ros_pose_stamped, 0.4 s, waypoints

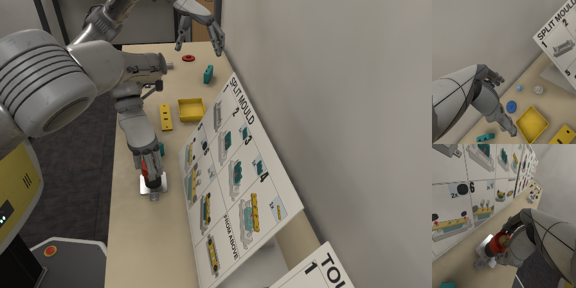R 413 138 72, 0 0 -100, 50 -87 0, 45, tips 13 19 134, 25 81 135, 7 81 135, -11 43 69. L 494 460 245, 0 0 -100, -100 0 0, 104, tips 9 10 133, 25 -112 135, 7 -113 135, -11 -113 131. Camera 602 -385 625, -4 75 -66, 100 8 4
right_pose: {position: {x: 0.4132, y: 0.1383, z: 0.0724}, orientation: {x: 0.966, y: 0.259, z: -0.002, w: 0.002}}
right_gripper: {position: 0.0453}
right_thumb: {thumb_x: 0.0135, thumb_y: 0.0193, thumb_z: 0.1336}
right_index: {index_x: 0.0255, index_y: 0.0810, index_z: 0.1352}
right_middle: {middle_x: 0.0068, middle_y: 0.0805, middle_z: 0.1349}
right_ring: {ring_x: -0.0108, ring_y: 0.0435, ring_z: 0.0687}
left_pose: {position: {x: 0.4937, y: 0.4603, z: 0.2448}, orientation: {x: 0.707, y: -0.707, z: 0.000, w: 0.001}}
left_gripper: {position: 0.1037}
left_thumb: {thumb_x: 0.0088, thumb_y: 0.0099, thumb_z: 0.1331}
left_index: {index_x: 0.0249, index_y: -0.1125, index_z: 0.1348}
left_middle: {middle_x: 0.0065, middle_y: -0.1126, middle_z: 0.1353}
left_ring: {ring_x: -0.0114, ring_y: -0.1133, ring_z: 0.1313}

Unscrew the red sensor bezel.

right_pose: {position: {x: 0.4138, y: 0.1383, z: 0.0725}, orientation: {x: 0.904, y: 0.427, z: 0.000, w: 0.000}}
right_gripper: {position: 0.0303}
right_thumb: {thumb_x: 0.0145, thumb_y: 0.0413, thumb_z: 0.1296}
right_index: {index_x: 0.0245, index_y: 0.0690, index_z: 0.1332}
right_middle: {middle_x: 0.0068, middle_y: 0.0696, middle_z: 0.1320}
right_ring: {ring_x: -0.0108, ring_y: 0.0435, ring_z: 0.0640}
left_pose: {position: {x: 0.4935, y: 0.4600, z: 0.2449}, orientation: {x: 0.707, y: -0.707, z: 0.000, w: 0.001}}
